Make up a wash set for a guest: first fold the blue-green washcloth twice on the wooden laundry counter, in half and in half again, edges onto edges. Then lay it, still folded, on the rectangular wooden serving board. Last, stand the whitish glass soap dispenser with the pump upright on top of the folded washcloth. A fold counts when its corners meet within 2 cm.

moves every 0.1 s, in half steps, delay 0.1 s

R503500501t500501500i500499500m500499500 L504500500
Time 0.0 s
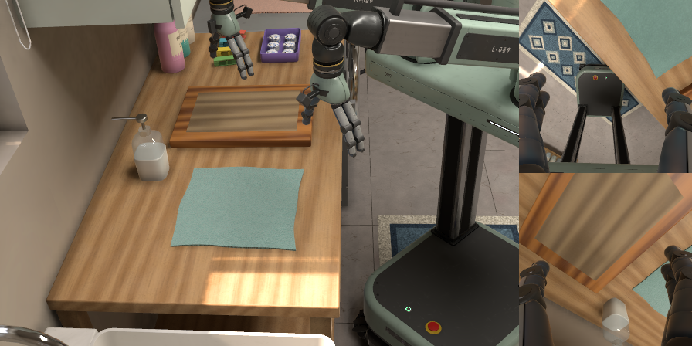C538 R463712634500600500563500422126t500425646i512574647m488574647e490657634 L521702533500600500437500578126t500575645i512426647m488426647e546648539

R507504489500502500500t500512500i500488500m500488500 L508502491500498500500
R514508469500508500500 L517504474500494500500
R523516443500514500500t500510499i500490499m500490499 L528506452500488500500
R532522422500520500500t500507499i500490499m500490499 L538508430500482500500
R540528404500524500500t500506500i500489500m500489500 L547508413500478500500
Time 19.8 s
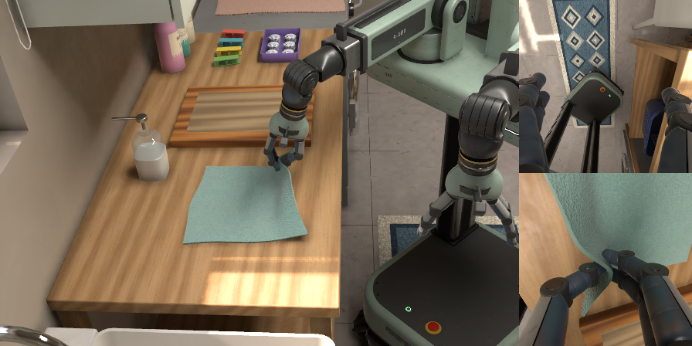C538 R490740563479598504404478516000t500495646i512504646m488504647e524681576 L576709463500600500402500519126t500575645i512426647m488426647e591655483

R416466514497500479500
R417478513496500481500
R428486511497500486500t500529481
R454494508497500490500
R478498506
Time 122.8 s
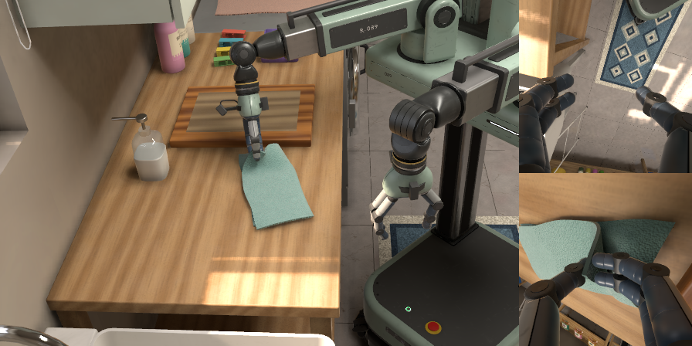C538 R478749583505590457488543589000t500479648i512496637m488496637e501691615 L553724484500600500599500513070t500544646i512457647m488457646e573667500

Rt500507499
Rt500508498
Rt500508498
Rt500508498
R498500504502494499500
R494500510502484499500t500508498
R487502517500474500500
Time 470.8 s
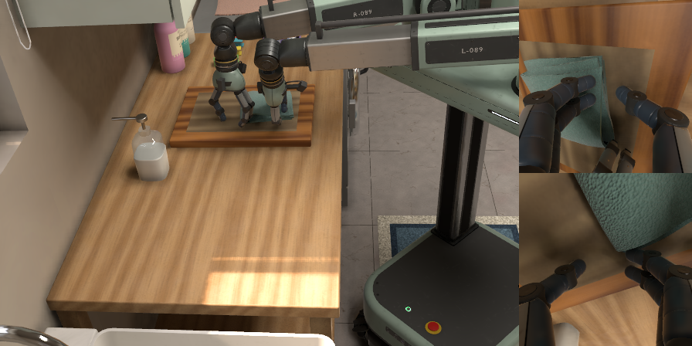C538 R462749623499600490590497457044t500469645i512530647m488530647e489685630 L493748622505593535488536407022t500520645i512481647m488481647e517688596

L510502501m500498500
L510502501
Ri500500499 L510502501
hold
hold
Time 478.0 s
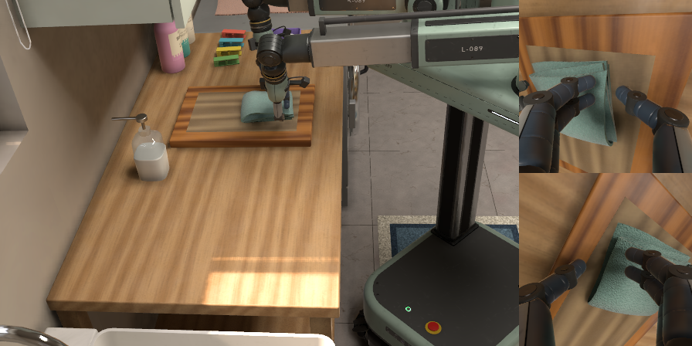C538 R489743661511597480548477415044t500469645i512530647m488530647e508681664 L495744623505594535488535407023t500520645i512481647m488481647e519685596

R502468499 L503476501
R503476501 L503482501
hold
hold
hold
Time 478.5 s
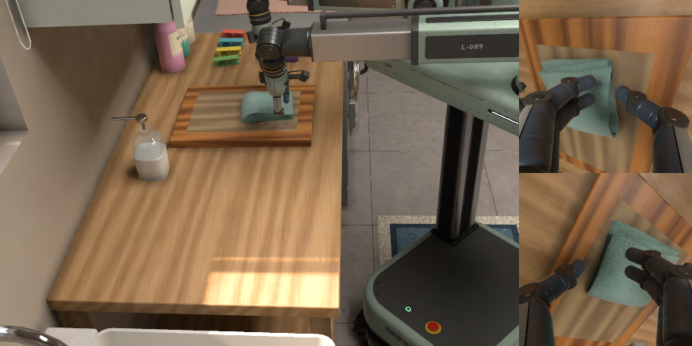C538 R489738661511597480548477415044t500469645i512530647m488530647e508677664 L495740623505594535488535407023t500520645i512481647m488481647e519682596

hold
R491496489500504504500t500488501i500512500m500512500 L501496481501496502500
R480492477500508512500t500476501i500524500m500524500 L498492460501494502500
R464486461500514521500t500469500i500531500m500531500 L492486433500488500500
R452482449500518528500i500523499m500523499 L490482414500484500500
R442478439500520532500t500487499 L486478395500480500500
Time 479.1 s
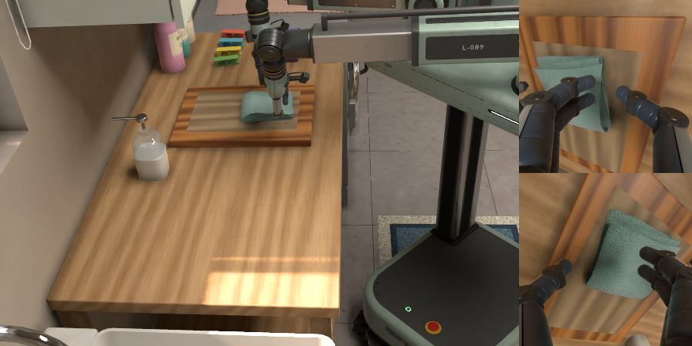C538 R485736657503598480545481413097t500442646i512556648m488556648e509676660 L494739616503593536492536407023t500520645i512481647m488481647e519680588

R434478432500522537500 L485476384500478500500
R424476428499524539500m500502500 L485476377500478500500
R420478424499526542500t500500499 L487476376498478501500
R415480420499526542500 L489476375498478501500
R415486415499526542500 L490478374498476501500
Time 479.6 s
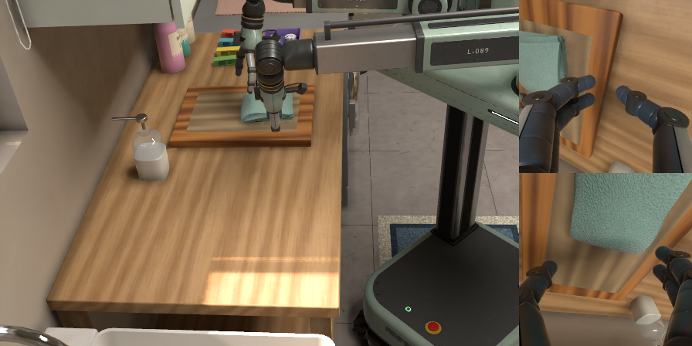C538 R468732642474595482533491406112t500435645i512563647m488564647e511674647 L490734591497593536506536407023t500520645i512481647m488481647e519676567

R418492409499526539500 L494480372500476500500
R423498401499524539500t500500501 L497482373500476500500
R435504394500524541500 L502482374500476500500
R444512389499524542500 L508484376500478500500
R452518384499524542500 L513488377500478500500
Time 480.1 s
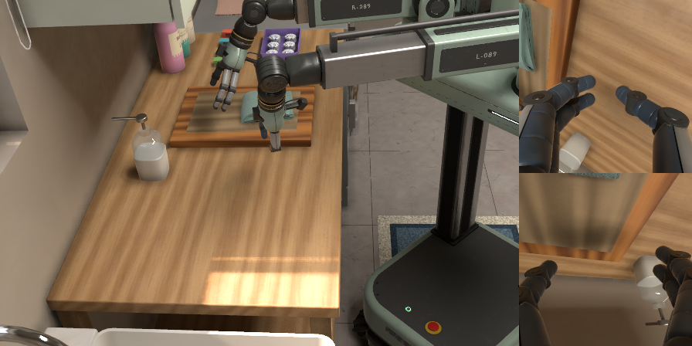C538 R451730623446584490517499401112t500435646i512564647m488564647e511679628 L489729565491593535523536409023t500520645i512481647m488481647e521673545

R455524381499524539500 L516490378500478500500
R454528379499524539500 L516492383498478501500
R451532378500522537500 L519494388498480501500
R452530384499518535500 L518496398500482500500
R457526396499516531500 L517496409500482500500
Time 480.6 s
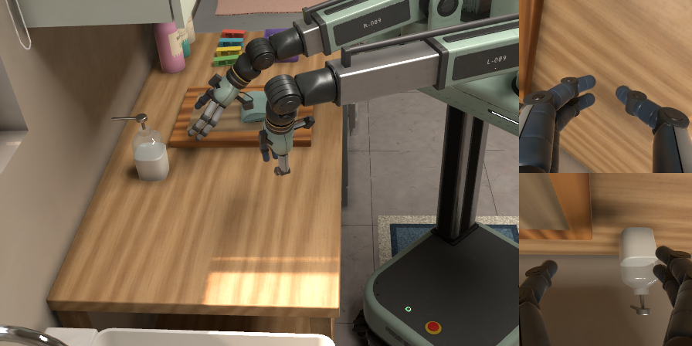C538 R439735599425566502499501400112t500435646i512564647m488564647e510692603 L491727540486593533536536414023t500520645i512481647m488481647e526671526

R466522416499514526500 L515496425499486498500
R473516437499510519500 L513498442499490498500
R485510462498506513500 L510498465500494500500
hold
hold
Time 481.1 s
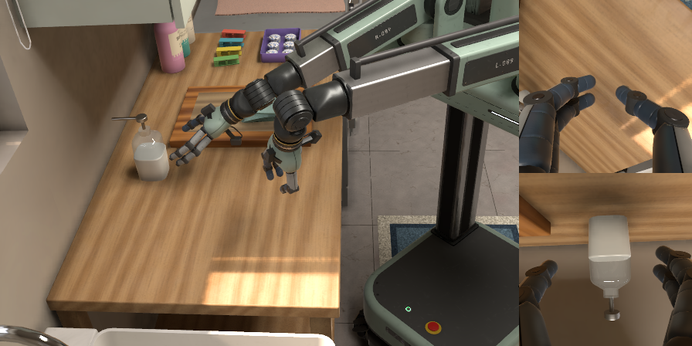C538 R432739584416554508491500400112t500435646i512564647m488564647e507700590 L493727527484593532543536417023t500520645i512481647m488481647e528671517

hold
hold
R491506500t500506500i500495500m500494500
R479512500t500510500m500490500
R462518501t500504500i500495500m500495500
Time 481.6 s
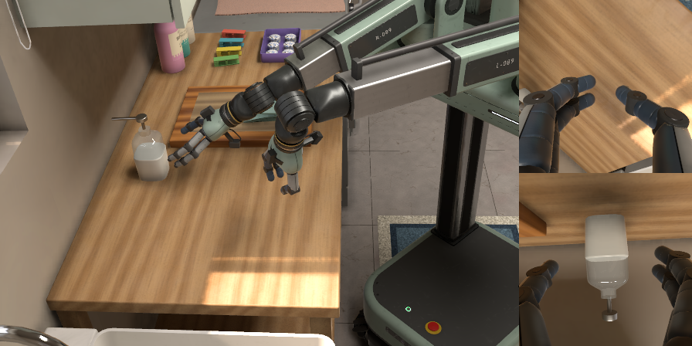C538 R431739584416553508491499400102t500440646i512560647m488559647e506701590 L493727526483593532544536418023t500520645i512481647m488481647e528671517

R450520501503500501500i500495500m500495500
R437520503t500499500i500495500
R431518505t500501499
R434514505t500503499
R441510506t500502500i500497500m500497500
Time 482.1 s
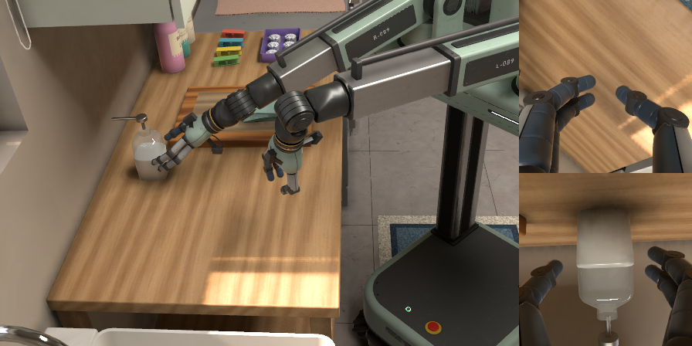C538 R418743585416553508491501400095t500443645i512555647m488554647e493704589 L493727526483593532544536417023t500520645i512481647m488481647e528671517

R456506504t500510501i500491500m500492500
R469506502t500503500i500497500m500498500
Rt500499500i500503500m500503500
R494502501i500505500
Rt500498500
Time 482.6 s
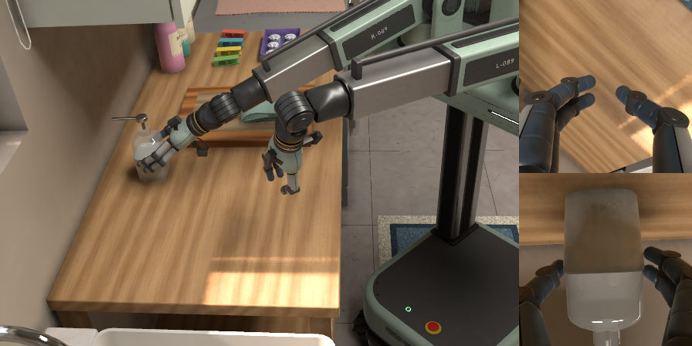C538 R411745585416553508491501400091t500445646i512553647m488553647e487705589 L493727526483593532544536418023t500520645i512481647m488481647e528671517

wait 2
Rt500507500i500495500m500495500
hold
Ri500495500m500495500
Rt500501500i500495500m500495500
Ri500495500m500495500
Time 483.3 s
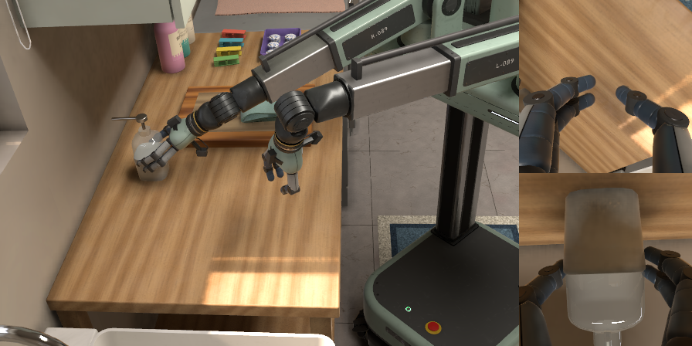C538 R411745585416553508491501400080t500451646i512549647m488549647e486705590 L493727526483593532544536418023t500520645i512481647m488481647e528671517

Rt500501500i500495500m500495500
Rt500503500i500495500m500495500
Rt500504500i500495500m500495500
Ri500499500m500495500
Rt500499500m500499500
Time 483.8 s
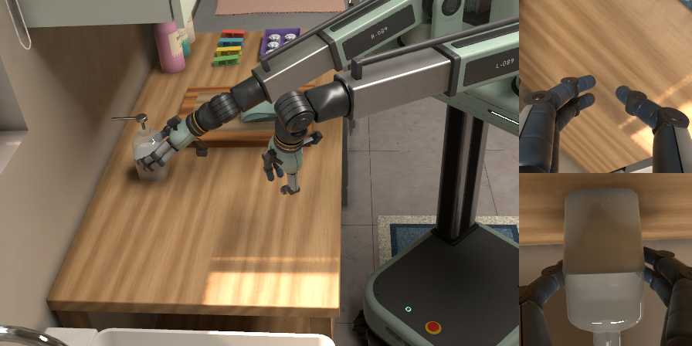C538 R411745585416553508491501400072t500454646i512543646m488543647e486705589 L493727526483593532544536418023t500520645i512481647m488481647e528671517

Rt500511499i500490499m500491499
Rt500524497i500481498m500482498
Rt500532493i500475496m500475496
hold
Rt500533493i500473495m500473495
Rt500532493
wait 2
R504486500
R504470500
R503446498
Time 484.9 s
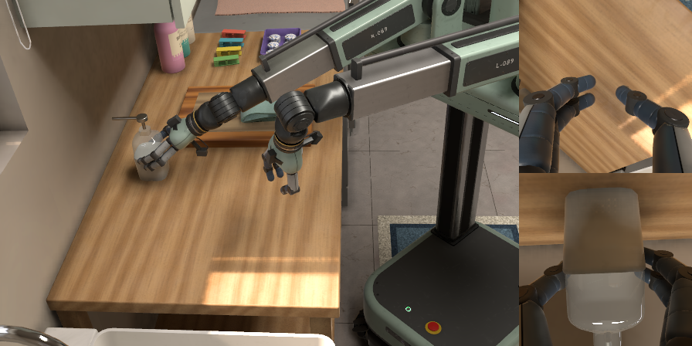C538 R411743585416553508491501400069t500456645i512542646m488542646e487704590 L493727526483593532544536418023t500520645i512481647m488481647e528671517

R504426500
R512404505498504501500
R523394512498512501500
R548414528498524501500
R571444544500536500500
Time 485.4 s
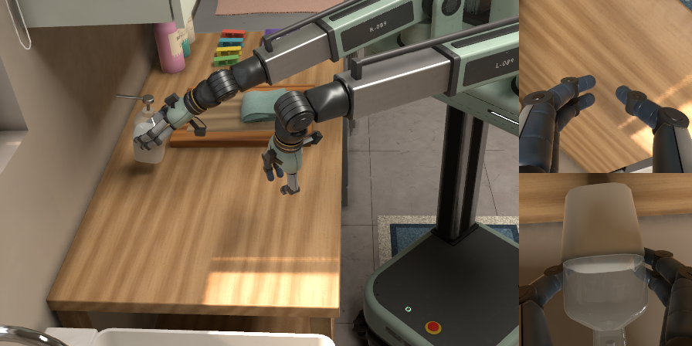C538 R415724588417553515482500402068t500456645i512542646m488541647e490689590 L493727526483593532544536418023t500520645i512481647m488481647e529670517

R586474557500544500500
R590486561501548502500
R591494563501550502500
R593496562500550500500
R593496562500550500500
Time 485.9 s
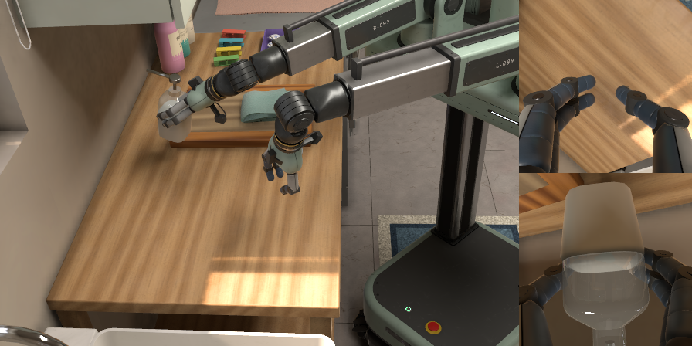C538 R432722601425553539454499411068t500456645i512542646m488541647e502687588 L493727526483593532544536418023t500520645i512481647m488481647e528671517

R593496562502550499500
R591498563502550499500
R591500563502550499500
R592500565500550500500
R592500565500550500500
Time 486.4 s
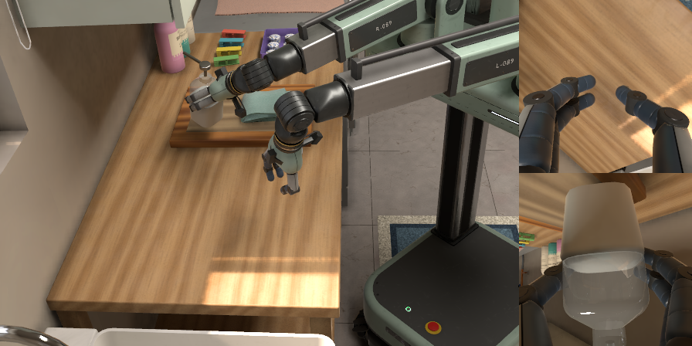C538 R451722615443554563426500433068t500456645i512542646m488541647e509686588 L493727526483593532544536418023t500520645i512481647m488481647e528671517

R592500565500550500500
R591502563502550499500
R590502564502550499500
R590502566502550499500
R590502564500550500500
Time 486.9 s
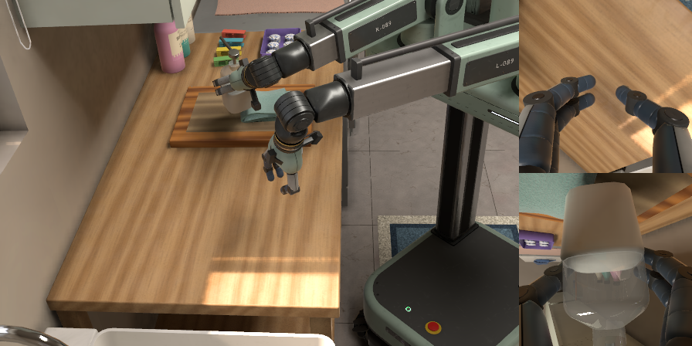C538 R470722629468553578407500463068t500456645i512542646m488541647e513686592 L493727526483593532544536418023t500520645i512481647m488481647e528671517

R587504563500548500500
R575508554500542500500
R562514545502536499500
R542522529502524499500
R524524514
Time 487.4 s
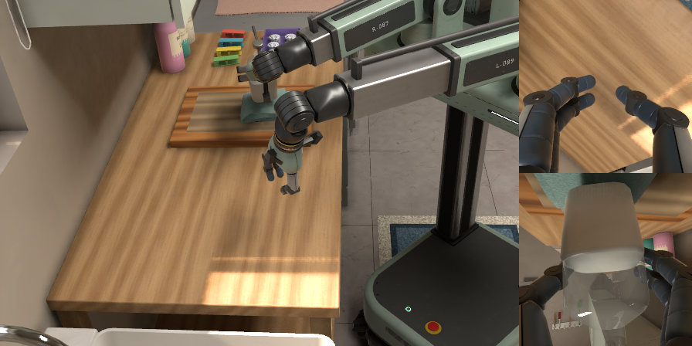C538 R485725640492553584401500490068t500456645i512542646m488541647e514688598 L493727526483593532544536418023t500520645i512481647m488481647e528671517

R512518505
hold
hold
R502500499
hold
hold
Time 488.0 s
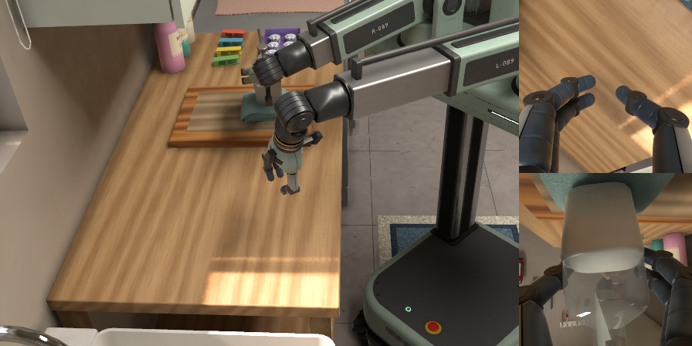C538 R486727640494553585400500492068t500456645i512542646m488541647e514690599 L493727526483593532544536417023t500520645i512481647m488481647e528671517

R503500498
R505504493
R506506490
R505508488
R506508490
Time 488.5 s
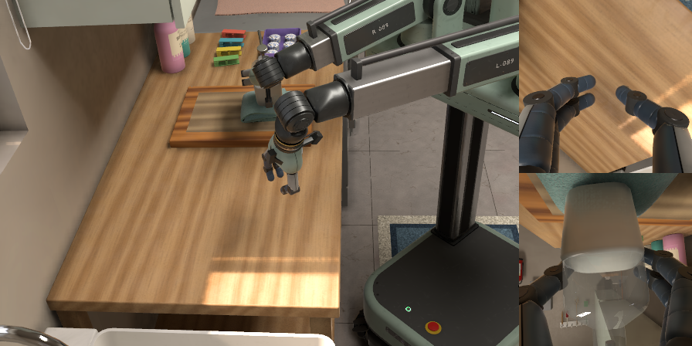C538 R486728639493553585400500492068t500456645i512542646m488541647e514691598 L493727526483593532544536418023t500520645i512481647m488481647e528671517

R504510491498500501500
R504508495496500500500
R503506501493500499500
R504504507488500500500
R503502510484500500500
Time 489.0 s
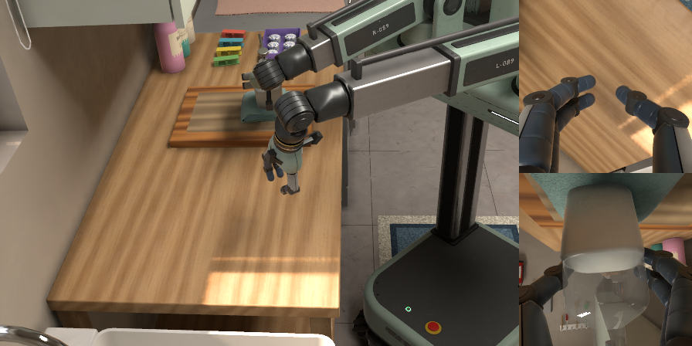C538 R486730639494557582400500492068t500456645i512542646m488541647e514691598 L493727526483593532544536418023t500520645i512481647m488481647e528671517

R502502512481500499500
R502502512481500499500
R501504511481500499500
R501504511483500498500
R500502509486500499500
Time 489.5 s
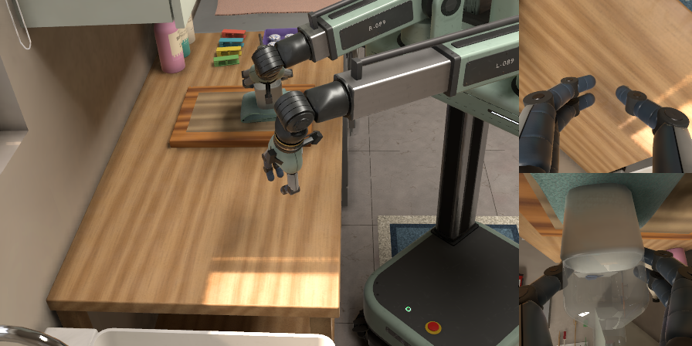C538 R486731641494567574400500492068t500456645i512542646m488541647e515687604 L493727526483593532544536418023t500520645i512481647m488481647e528671517

R502502508488500500500
hold
hold
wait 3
R502502499
hold
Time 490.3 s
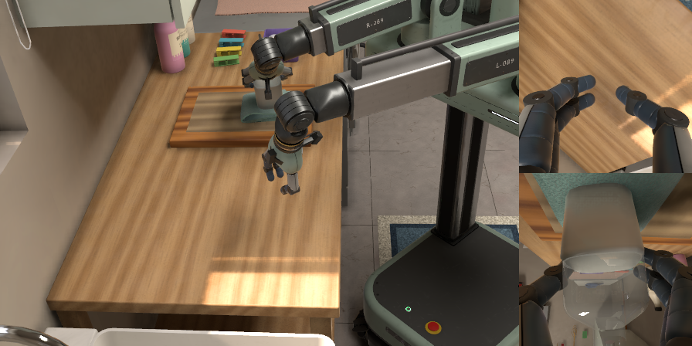C538 R486731642494570571400500492068t500456645i512542646m488541647e515685607 L493727526483593532544536418023t500520645i512481647m488481647e528671517

R502504499
hold
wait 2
R502498499
hold
hold
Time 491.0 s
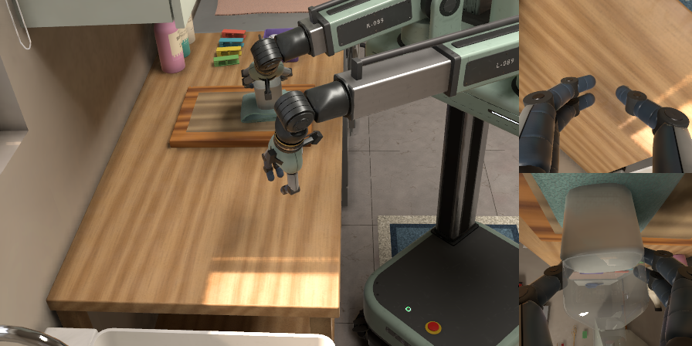C538 R486732642494570571400500492068t500456645i512541646m488541647e515686607 L493727526483593532544536418023t500520645i512481647m488481647e528671517

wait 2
R504502500t500517498i500486498m500487498
Rt500499500i500499500m500499500
Rt500498500i500502500m500502500
Rt500497500i500504500m500504500
Rt500491500i500511500m500512500
Rt500480500i500520500m500521500
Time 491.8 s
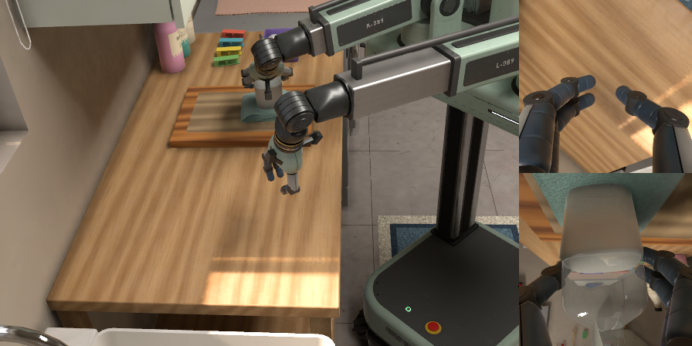C538 R486732642494570571400500492079t500450645i512547647m488546647e515686607 L493727526483593532544536418023t500520645i512481647m488481647e528671517

Rt500483500
Rt500491500i500510500m500510500
hold
Rt500501500
hold
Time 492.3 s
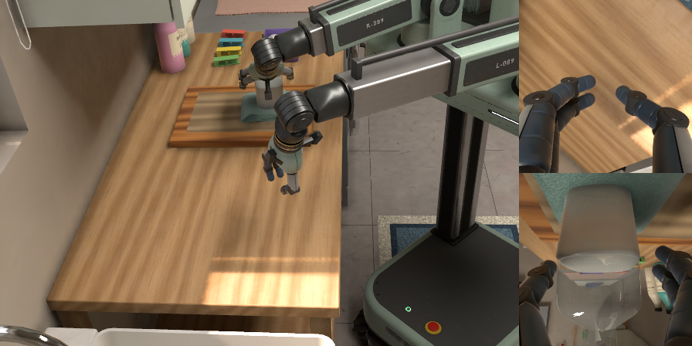C538 R486732642494570571400500492111t500435646i512564647m488563647e515686607 L493727526483593532544536418023t500520645i512481647m488481647e528671517

Rt500501500
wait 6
R502500496
R504500486
R504500475
R507498459
R508492445
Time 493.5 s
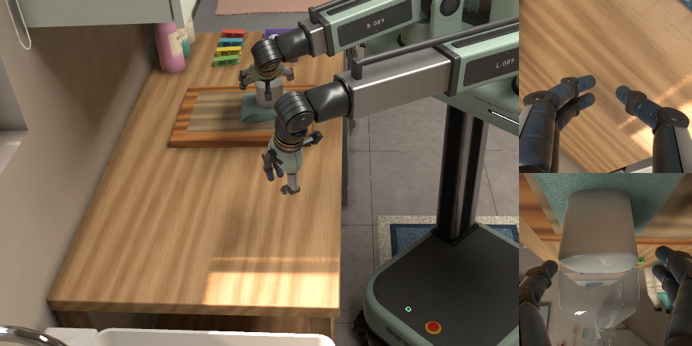C538 R486732640494570571400500492111t500436646i512564647m488563647e515686604 L493727526483593532544536417023t500520645i512481647m488481647e528671517

R510486432
R510478425
R509470423
R508462426
R508456429
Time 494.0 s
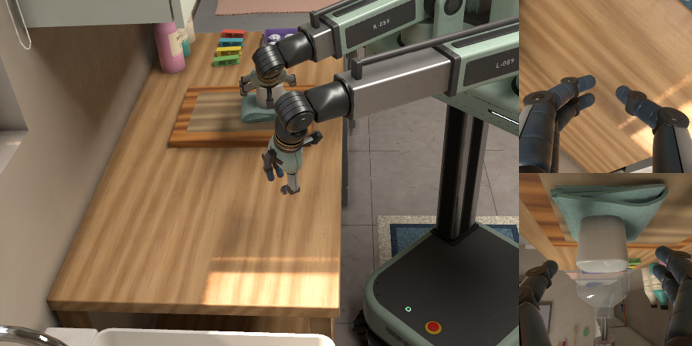C538 R487728625494570571400500492111t500436646i512564647m488563647e515682592 L493727526483593532544536417023t500520645i512481647m488481647e528671517

R509454435
R508458442
R506464455
R506474467
R504482479
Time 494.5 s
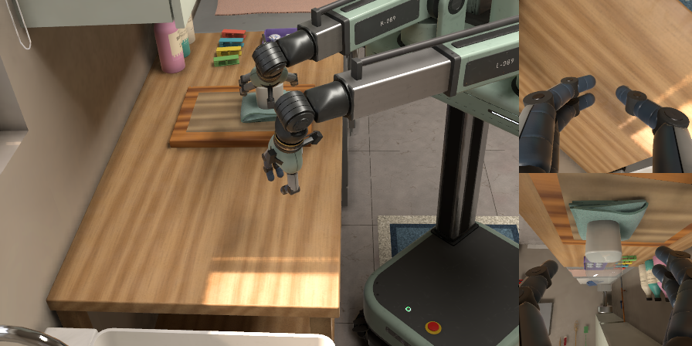C538 R488719613494570571400500492111t500436646i512564647m488563647e515675583 L493727526483593532544536417023t500520645i512481647m488481647e528671517

R505492488
hold
R503500498
hold
hold
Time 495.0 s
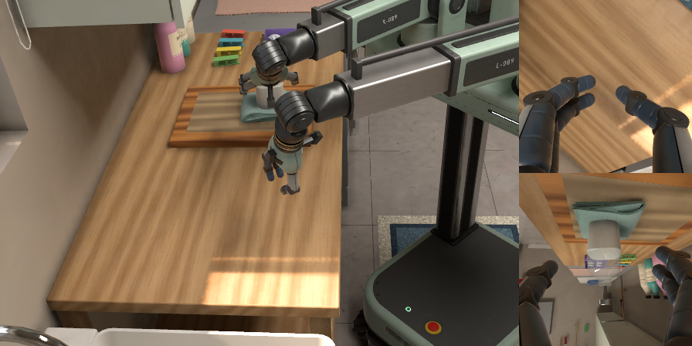C538 R489717611494570571400500492111t500436646i512564647m488563647e515674582 L493727526483593532544536418023t500520645i512481647m488481647e528671517

hold
hold
hold
hold
hold
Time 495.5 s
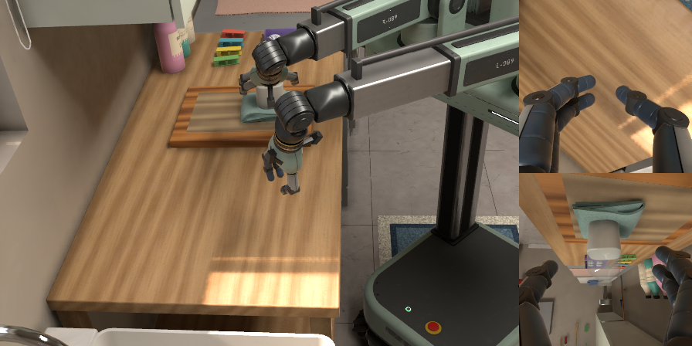C538 R489717611494570571400500492111t500436646i512564647m488563647e515674582 L493727526483593532544536418023t500520645i512481647m488481647e528671517

hold
hold
hold
hold
hold
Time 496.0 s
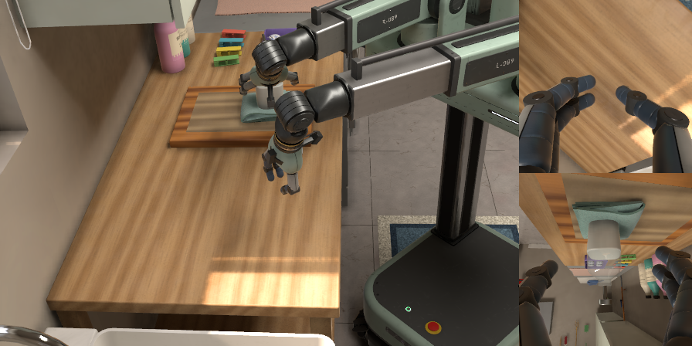C538 R489717611494570571400500492111t500436646i512564647m488563647e515674582 L493727526483593532544536418023t500520645i512481647m488481647e528671517

done
